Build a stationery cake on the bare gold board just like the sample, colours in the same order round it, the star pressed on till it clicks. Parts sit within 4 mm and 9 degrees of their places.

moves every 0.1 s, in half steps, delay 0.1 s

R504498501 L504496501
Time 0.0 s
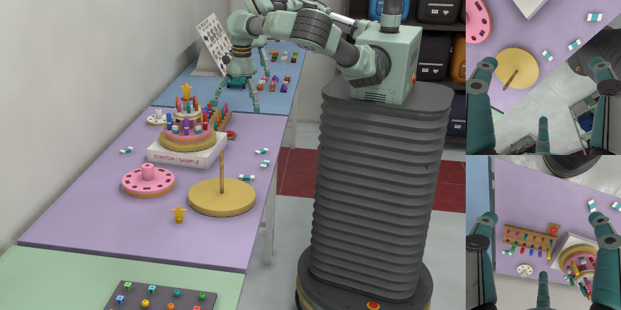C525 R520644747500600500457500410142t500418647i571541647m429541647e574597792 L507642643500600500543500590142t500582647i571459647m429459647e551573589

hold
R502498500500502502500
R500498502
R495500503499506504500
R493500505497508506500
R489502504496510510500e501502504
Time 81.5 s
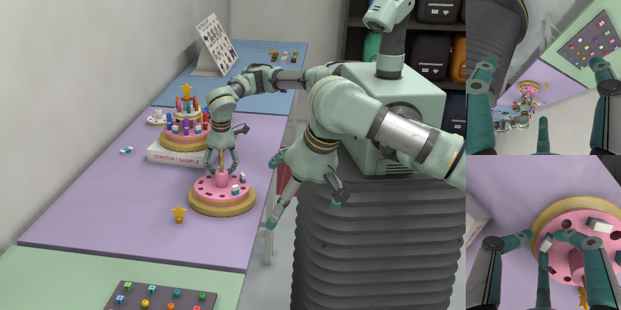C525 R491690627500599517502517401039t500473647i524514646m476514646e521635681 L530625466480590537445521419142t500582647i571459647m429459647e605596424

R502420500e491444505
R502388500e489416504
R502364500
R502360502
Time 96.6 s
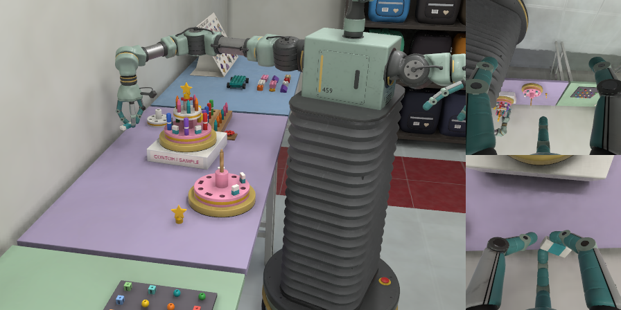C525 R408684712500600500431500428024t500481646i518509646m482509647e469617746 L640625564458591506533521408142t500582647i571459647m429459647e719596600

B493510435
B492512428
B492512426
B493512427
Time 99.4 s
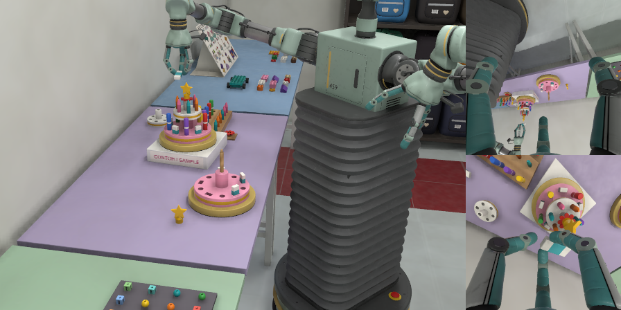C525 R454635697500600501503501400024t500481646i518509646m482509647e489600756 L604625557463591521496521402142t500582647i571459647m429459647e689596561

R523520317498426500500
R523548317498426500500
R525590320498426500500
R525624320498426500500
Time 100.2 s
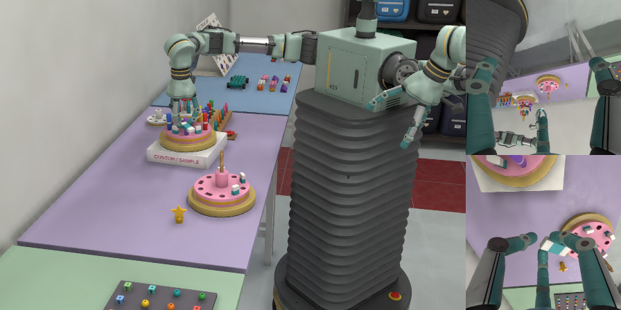C525 R461667639501600501574500433024t500481646i518509646m482509646e480614706 L604625557463591521497521402142t500582647i571459647m429459647e690596561

R511660421498466502500
R506652461498482502500
R502624490
R500590502
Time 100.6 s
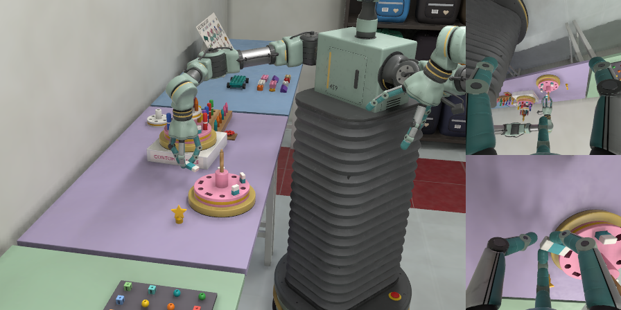C525 R462695628501600501583500445024t500481646i518509646m482509646e483629695 L604625557463590521496521402142t500582647i571459647m429459647e690596561

R499550504498500502500
hold
hold
hold
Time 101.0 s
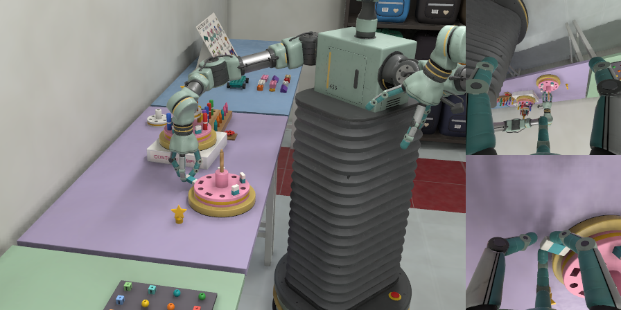C525 R462699628500600500583500445024t500481646i518509646m482509646e484633695 L604625557463590521496521402142t500582647i571459647m429459647e690596561

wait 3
R499498504
R499498506
hold
hold
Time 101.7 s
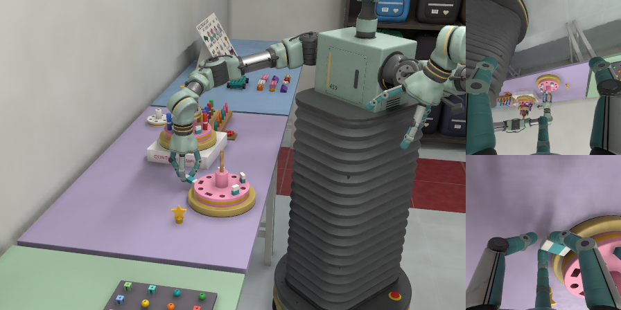C525 R462699629500600500583500445024t500481646i518509646m482509646e483633696 L604625557463590521496521402142t500582647i571459647m429459647e690596561

hold
hold
R507490497
R513484494
R515484492
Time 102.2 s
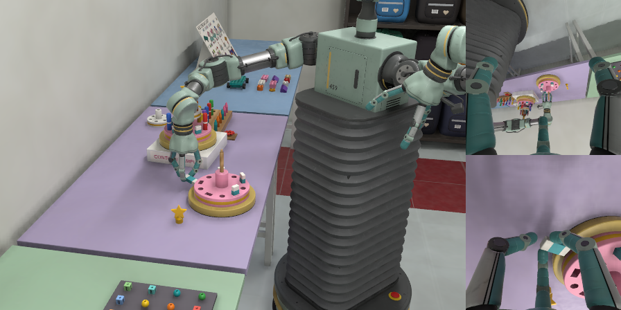C525 R462699628500600500583500445024t500481646i518509646m482509646e483633696 L604625557463590521496521402142t500582647i571459647m429459647e690596561

R511488496
R509486497
R506478499
R511472498
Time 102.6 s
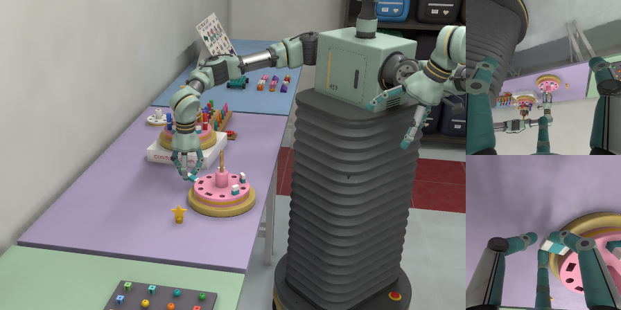C525 R464696627500600500583500445023t500481646i518509646m482509646e483631695 L604625557463590521496521402142t500582647i571459647m429459647e690596561

R513468496
R517470493
R520472491
R522478489
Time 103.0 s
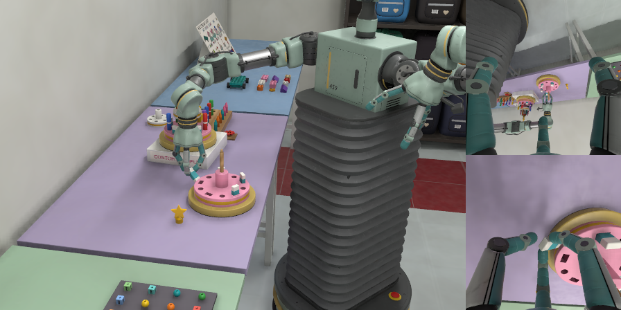C525 R467691625500600500583500445022t500481646i516509646m484509646e483629694 L604625557463590521496521402142t500582647i571459647m429459647e690596561

R522480487t500501500i498499499m502499499
R525484486
R525486486
R522490489
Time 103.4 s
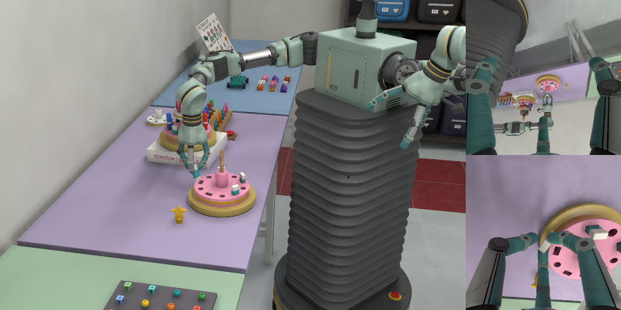C525 R471689623500600500583500445020t500481646i516508646m484508646e484627693 L604625557463590521496521402142t500582647i571459647m429459647e690596561

R517492493m502500500
R511484496
R506472499
R504466499500498500500i498500500
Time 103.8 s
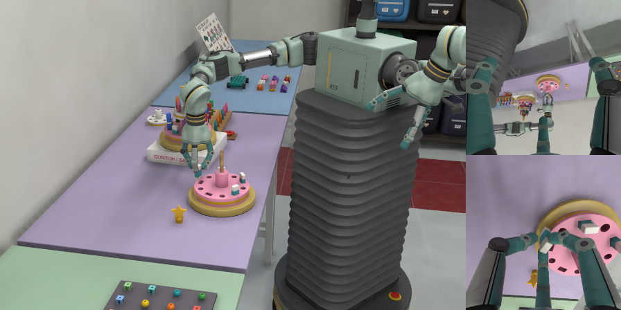C525 R472687621500600500583500445020t500481646i516508646m485508646e484626691 L604625557463590521496521402142t500582647i571459647m429459647e690596561

R503468494500490500500
R507478481500474500500
R511490467500456500500
R512496461500452500500i497499499
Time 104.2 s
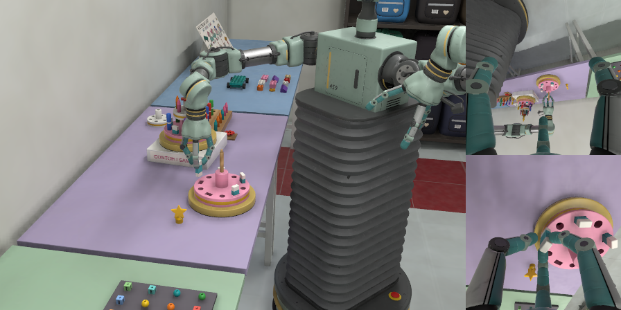C525 R474683618500600500591500459022t500481646i517509647m483508647e484623688 L604625557463591521496521402142t500582647i571459647m429459647e690596561

R509498467500458500500
R507498481500474500500
hold
hold
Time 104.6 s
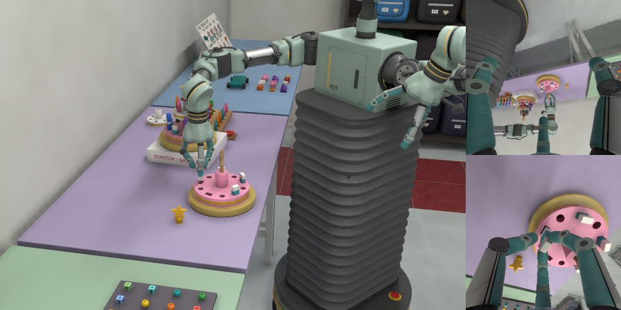C525 R475683614500600501596500473022t500481646i517508647m483509647e486622684 L604625557463590521496521402142t500582647i571459647m429459647e690596561

hold
hold
hold
R502498500497502504500
R502502500497504508500
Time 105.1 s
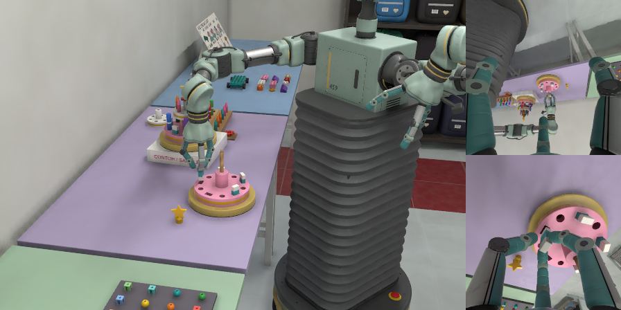C525 R475683614500600500596500473022t500481646i517508647m483509647e486622684 L604625557463590521496521402142t500582647i571459647m429459647e690596561

R502508500497504508500
R502514502
R500522502
R500530502
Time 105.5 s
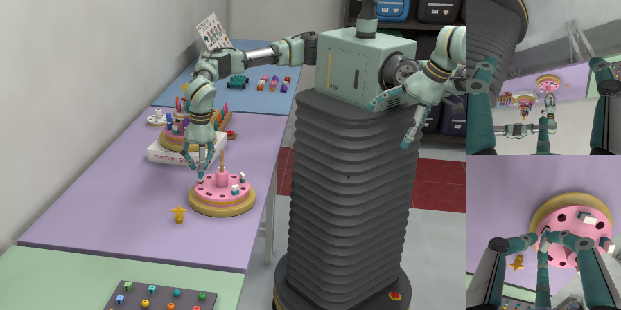C525 R475685613496600499596503471022t500481646i517508647m483509647e486624684 L604625557463590521496521402142t500582647i571459647m429459647e690596561

R502532502
R501530504
R501520504
hold
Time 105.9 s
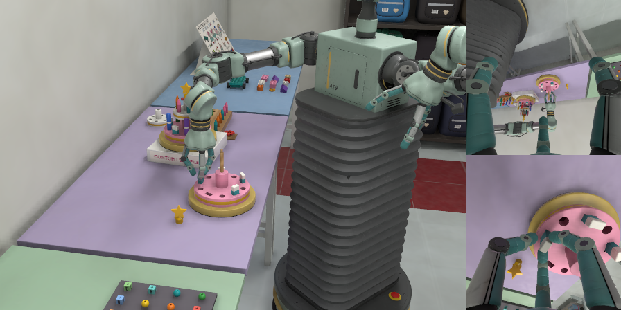C525 R475691613496600499596503471022t500481646i517508647m483509647e486627684 L604625557463590521496521402142t500582647i571459647m429459647e690596561

hold
hold
hold
Rt500499500i499501499m502500499
Rt500496501i502503500m498503500
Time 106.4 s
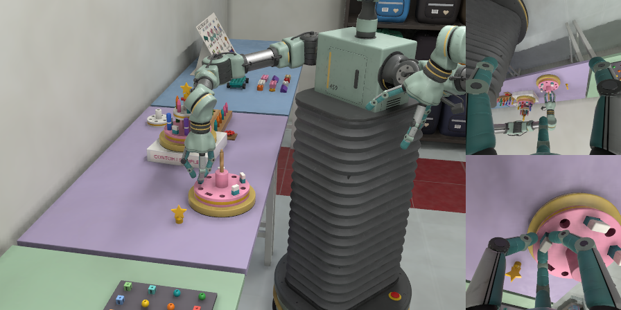C525 R475692614496600499596503471023t500481646i518509647m482509647e486627684 L604625557463590521496521402142t500582647i571459647m429459647e690596561

Rt500494501i504504500m496504500
Rt500494501i504504500m495504500
Ri503502500m497502500
hold
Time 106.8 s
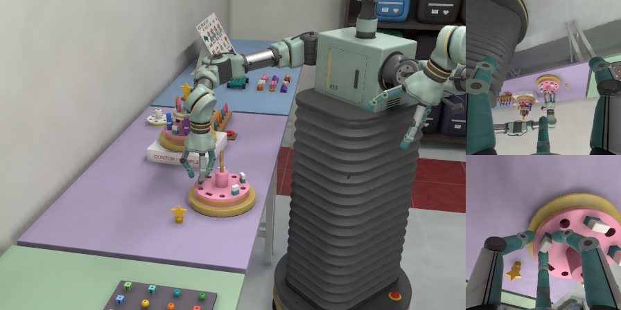C525 R475692614496600499596503471035t500474647i522513647m478513647e486627684 L604625557463590521496521402142t500582647i571459647m429459647e690596561

hold
R502494502
R502478502
R501456504t500498500i502501500m498501500
